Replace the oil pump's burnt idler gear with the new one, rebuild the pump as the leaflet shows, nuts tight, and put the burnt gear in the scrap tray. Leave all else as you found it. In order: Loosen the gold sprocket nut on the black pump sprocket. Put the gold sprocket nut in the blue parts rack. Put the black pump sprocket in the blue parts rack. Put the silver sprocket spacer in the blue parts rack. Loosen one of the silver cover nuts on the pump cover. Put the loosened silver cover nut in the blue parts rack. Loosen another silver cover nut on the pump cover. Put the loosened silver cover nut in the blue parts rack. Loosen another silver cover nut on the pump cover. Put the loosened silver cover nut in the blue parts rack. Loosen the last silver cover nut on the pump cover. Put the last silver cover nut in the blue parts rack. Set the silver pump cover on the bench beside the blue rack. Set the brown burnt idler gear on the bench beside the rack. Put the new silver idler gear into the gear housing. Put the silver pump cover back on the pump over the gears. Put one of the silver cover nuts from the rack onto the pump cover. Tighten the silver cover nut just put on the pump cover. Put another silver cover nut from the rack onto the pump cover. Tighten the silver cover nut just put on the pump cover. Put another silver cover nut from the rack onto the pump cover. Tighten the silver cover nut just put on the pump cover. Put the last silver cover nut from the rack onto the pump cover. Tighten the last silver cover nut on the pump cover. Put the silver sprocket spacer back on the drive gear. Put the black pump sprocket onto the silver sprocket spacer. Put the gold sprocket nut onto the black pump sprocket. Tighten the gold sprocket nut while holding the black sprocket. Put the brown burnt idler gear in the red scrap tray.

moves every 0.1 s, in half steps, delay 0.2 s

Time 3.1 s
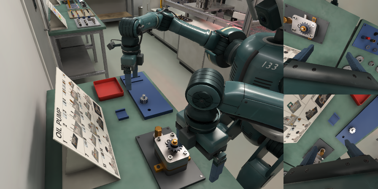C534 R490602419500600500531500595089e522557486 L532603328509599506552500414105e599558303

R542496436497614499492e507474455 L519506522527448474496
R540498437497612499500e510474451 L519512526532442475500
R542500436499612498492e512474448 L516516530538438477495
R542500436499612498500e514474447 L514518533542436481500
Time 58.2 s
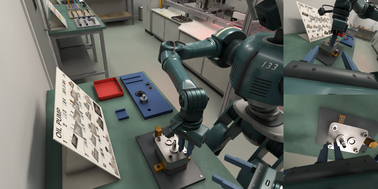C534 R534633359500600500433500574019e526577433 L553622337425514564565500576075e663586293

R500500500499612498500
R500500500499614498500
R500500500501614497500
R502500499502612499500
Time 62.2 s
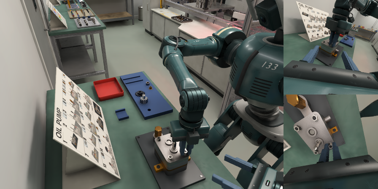C534 R534633359500600500597500525012e527571433 L553622337425514564565500576075e663586293

R499500503501384502500
R499500503500384500500
R497500504500384500500
R497500504499384503500
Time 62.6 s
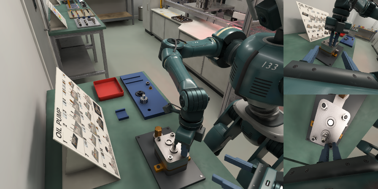C534 R534633359500600500541500591012e526574433 L553622337425514564565500576075e663586293

R497500504499384503500
R497500504501384502500
R497500504501386502500
R497500504501398502500
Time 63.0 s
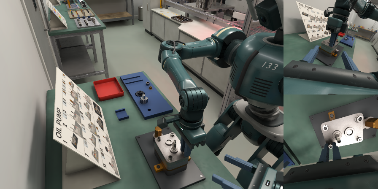C534 R534633359500600499454501589012e526576433 L553622337425514564565500576075e663586293

R497500504501416502510
R497500504501452502507
R500500500
R501500497500498500500
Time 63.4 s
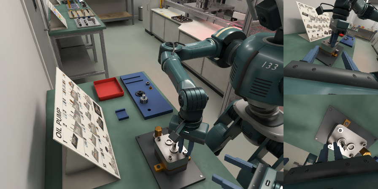C534 R533633359500600500407500537022e526578434 L553622337425514564565500576075e663586293

hold
hold
hold
R500500500500548500500
R500500500500596500500
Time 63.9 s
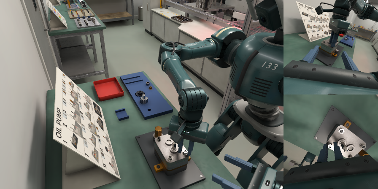C534 R533633359500600500407501536019e526578433 L553622337425514564565500576075e663586293

R500500500500610500500
R500500500502612499500e504484498
R500500500501612497500
R500500500499612498500
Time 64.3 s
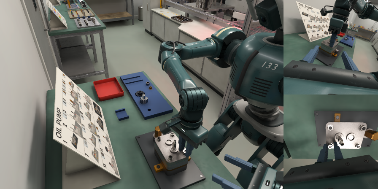C534 R533633359500600500450500587019e526577433 L553622337425514564565500576075e663586293

R501500502500612500500
R500500500500612500500
R502500499499612498500
R500500500499612498500
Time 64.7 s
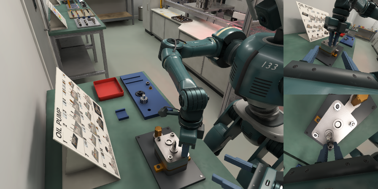C534 R533633359500600500534500594019e526574433 L553622337425514564565500576075e663586293

R500500500502614499500
R500500500502612499500
R500500500500612500500
R500498500499614498500e503482501
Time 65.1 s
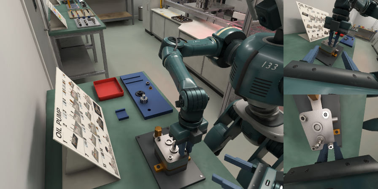C534 R534633359500600500594500535019e527572433 L553622337425514564565500576075e663586293

R500498500499612498500
R500500500500610500500
R500500500500612500500
R500500500499612498500
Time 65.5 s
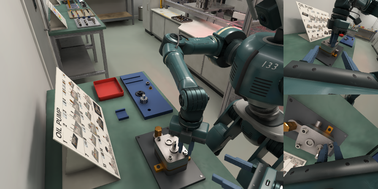C534 R533633359500600500588500452019e527569433 L553622337425514564565500576075e663585292

R502500499499612498500
R500500500502612499500
R500500500501614497500e511478494
R500500500499612498500
